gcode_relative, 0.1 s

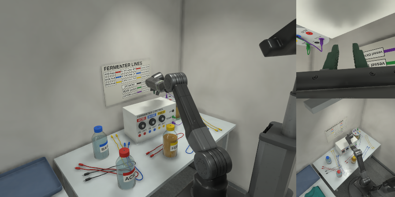R 799 -400 1075, 54 -45 -72, 64 77 0, 27. Base. Camera -227 622 1537, 70 -63 -33, -68 -74 -3

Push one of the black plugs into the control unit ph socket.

G91 G1 X0.0 Y0.4 Z0.2
M100 (base) 0.0 21.2 0.0
